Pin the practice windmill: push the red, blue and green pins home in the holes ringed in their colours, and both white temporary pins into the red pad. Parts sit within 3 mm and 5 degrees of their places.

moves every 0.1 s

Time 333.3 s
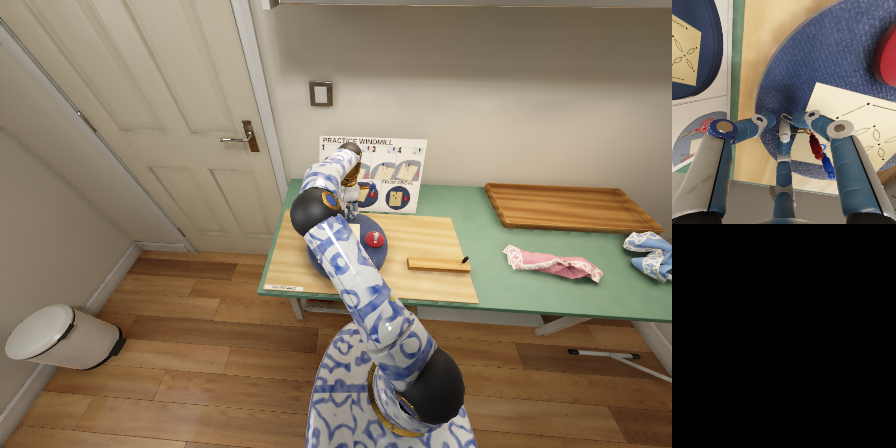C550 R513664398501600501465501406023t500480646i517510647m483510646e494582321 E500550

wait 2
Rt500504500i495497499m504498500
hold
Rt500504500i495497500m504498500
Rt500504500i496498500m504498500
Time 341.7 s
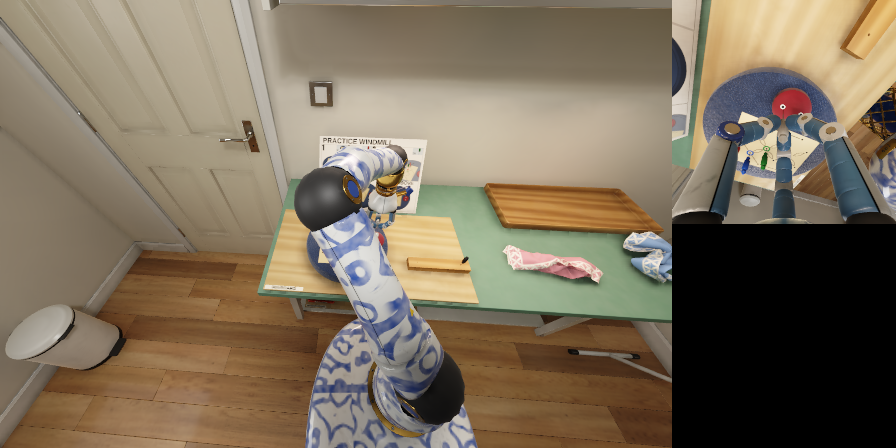C550 R538651373500600501485501401008t500487646i510505646m489506646e501560308 E500550

R501505500
R501503500
R500502500
hold
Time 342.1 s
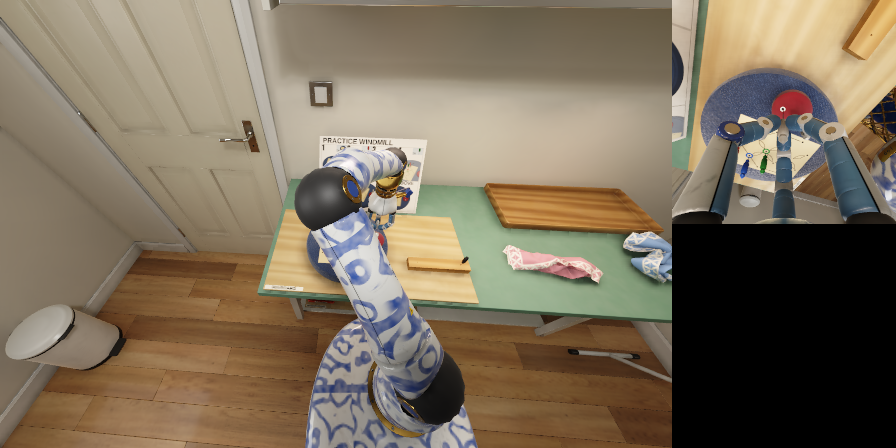C550 R538653373500600501485501401008t500487646i510505646m489506646e501561308 E500550

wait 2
R500500500
R499501501
R499501500
R500501500
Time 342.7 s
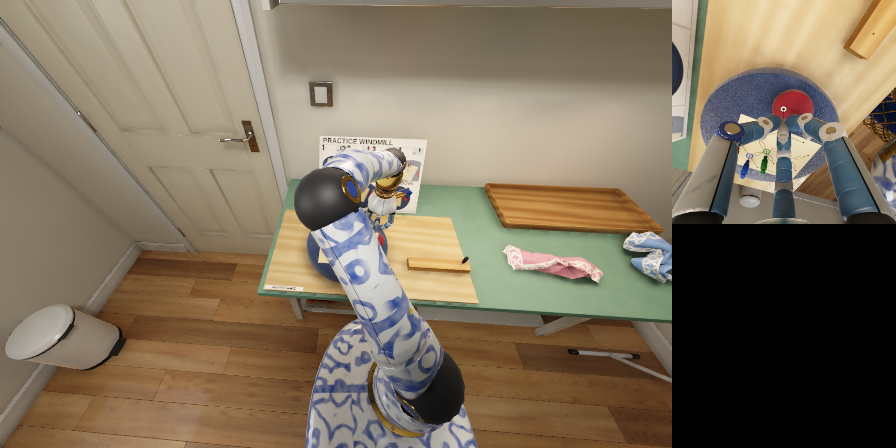C550 R538653373500600501485501401008t500487646i510505646m489506646e501561309 E500550

R500502500
hold
hold
R500501499
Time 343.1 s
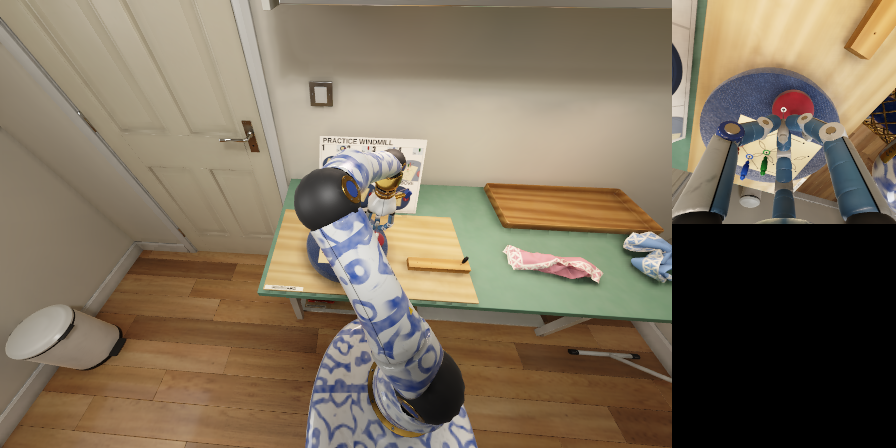C550 R538654373500600501485501401008t500487646i510505646m489506646e501561309 E500550

hold
R500501500
hold
R500501500
R500501500
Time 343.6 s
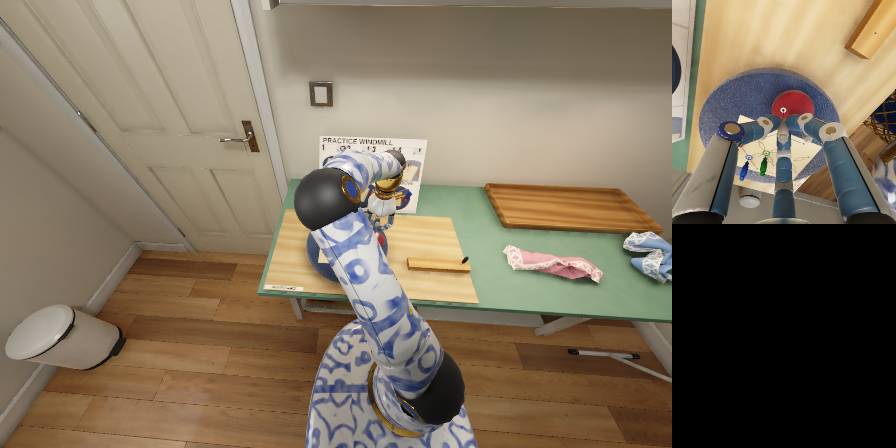C550 R538655373500600501485501401008t500487646i510505646m489506646e501562309 E500550

R500501500
R500501500
R500501500
R500502500
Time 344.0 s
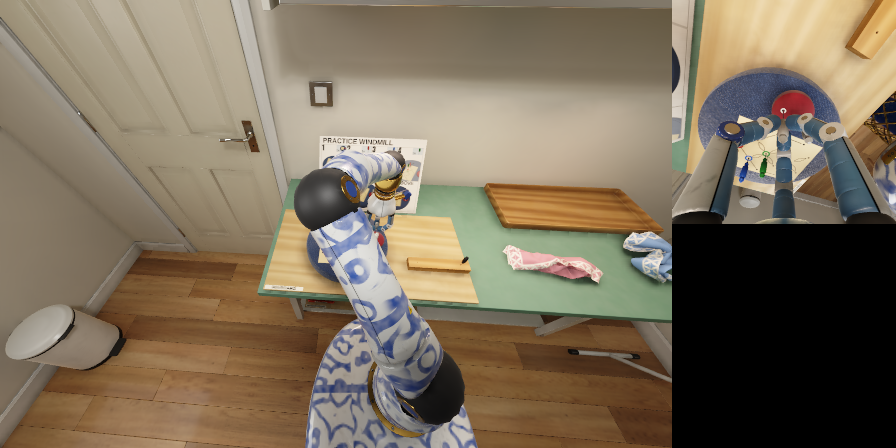C550 R538655373500600501485501401008t500487646i510505646m489506646e500562309 E500550

hold
R501501500
R501501500
R500502501
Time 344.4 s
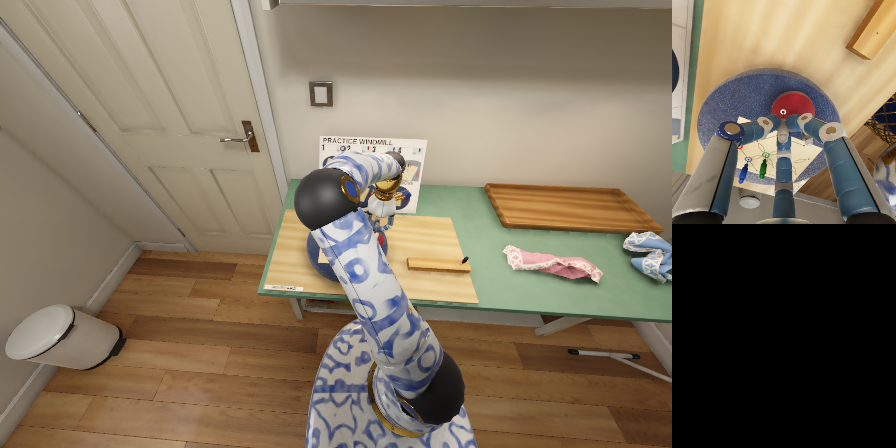C550 R538656373500600501485501401008t500487646i510505646m489506646e501562309 E500550

R500502501
R500502500
R500502500
R500502500
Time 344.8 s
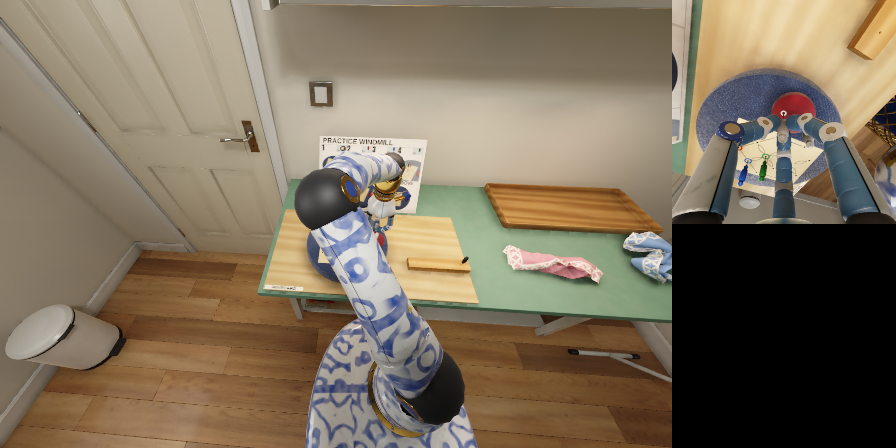C550 R538657374500600501485501401008t500487646i510505646m489506646e500562310 E500550

hold
R500501500
R500502500
R500503500
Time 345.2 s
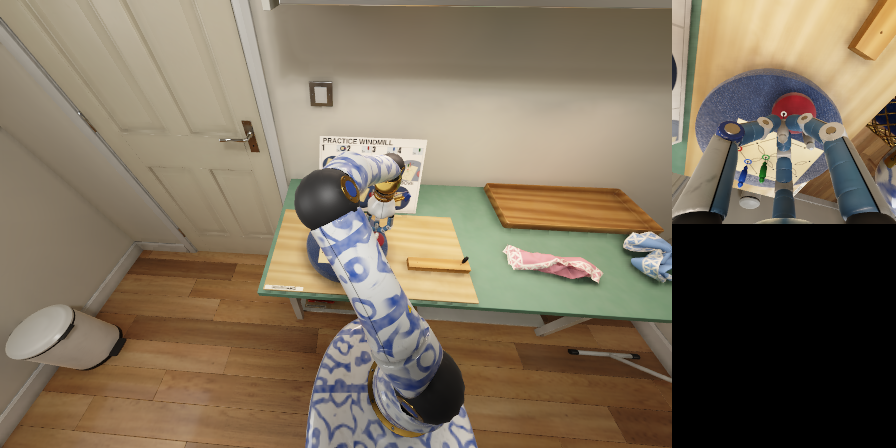C550 R538657374500600501485501401008t500487646i510505646m489506646e500563310 E500550

R500503500
hold
R500502500
hold
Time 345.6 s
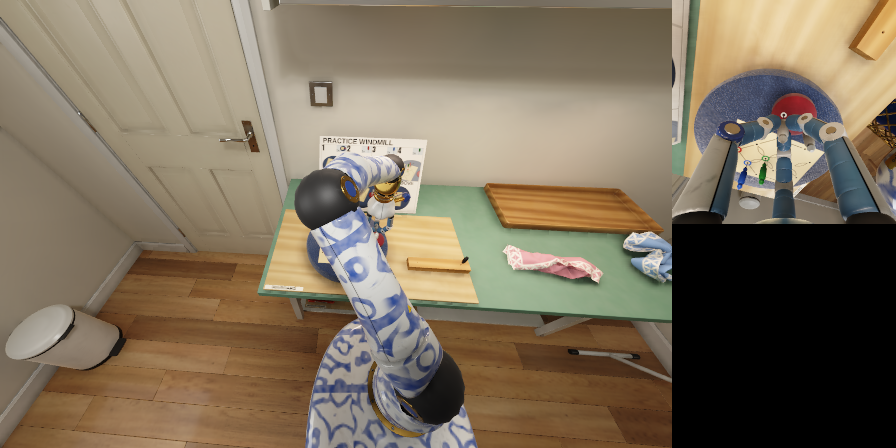C550 R538658374500600501485501401008t500487646i510505646m489506646e500563310 E500550

hold
R500501500
R500502500
hold
R500502500
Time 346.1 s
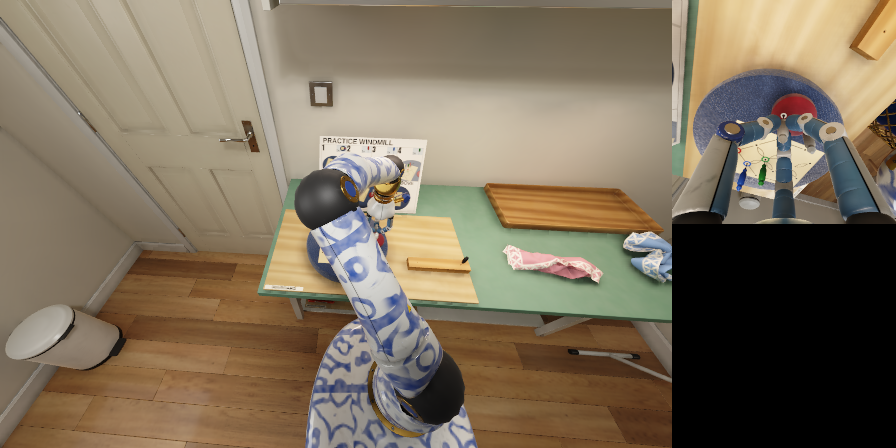C550 R538659374500600501485501401008t500487646i510505646m489506646e500563311 E500550

hold
hold
hold
hold
hold
hold
hold
hold
hold
hold
hold
R500500500
hold
hold
hold
hold
hold
hold
hold
hold
hold
hold
Rm506496496
hold
hold
hold
R500499500
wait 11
R500500500
hold
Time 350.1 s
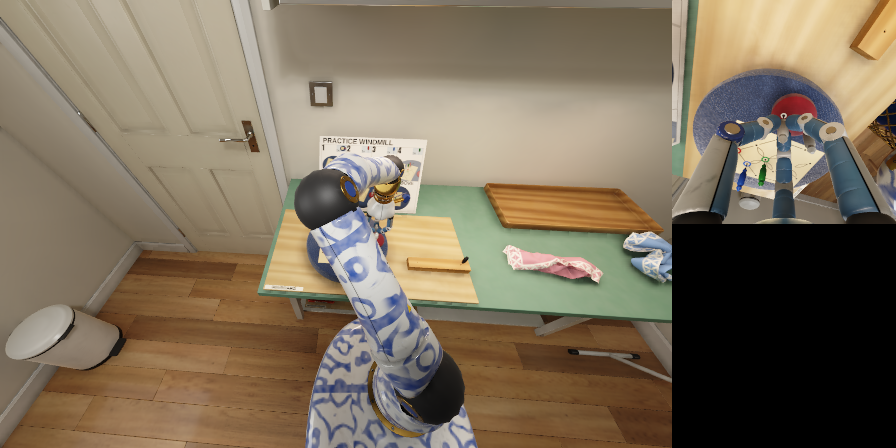C550 R538659374500600501485501401008t500487646i510505646m489506646e500563311 E500550

R501501500
hold
hold
R500501500
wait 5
Rt500502499i498499499m503498499
Rt500501500i499500500m501500500
Rt500499500i501500500m499500500
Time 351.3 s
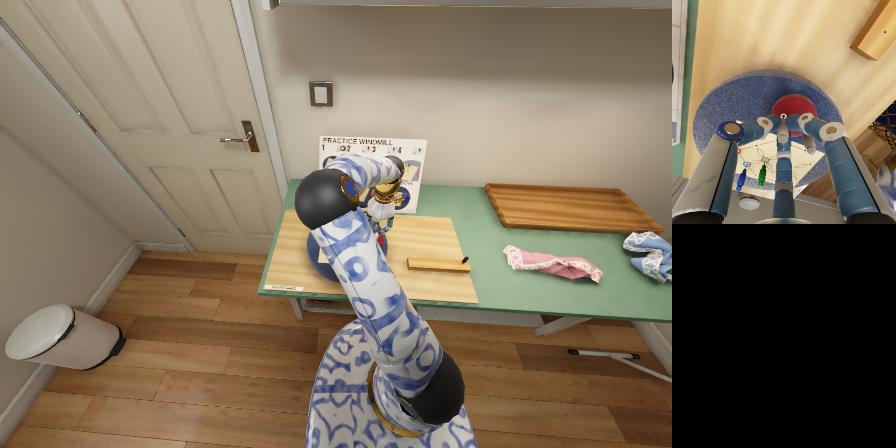C550 R538659374500600501485501401009t500487646i510506646m489507646e500563311 E500550

Rt500498500i501501500m499501500
Rt500497500i502501500m498501500
Rt500497500i503501500m498501500
Rt500496500i505503500m496502500
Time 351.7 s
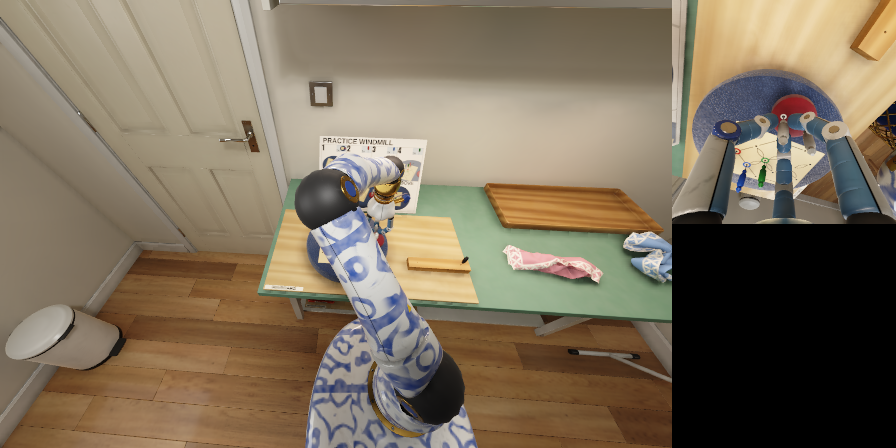C550 R538659374500600501485501401015t500483646i513507646m486508646e500563311 E500550

Ri505503500
Rt500498500
hold
R500498500m499501500
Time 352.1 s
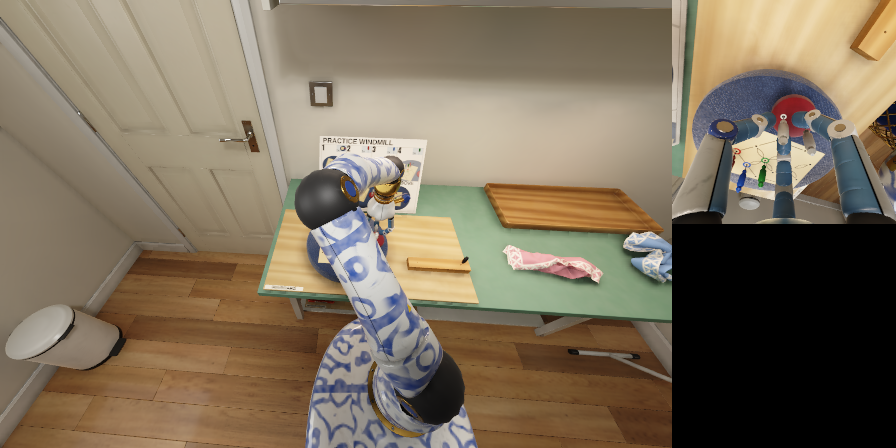C550 R538659374500600501485501401022t500481646i517509646m484509646e500563311 E500550

R500496500
R500492500
R500487500
R500482500
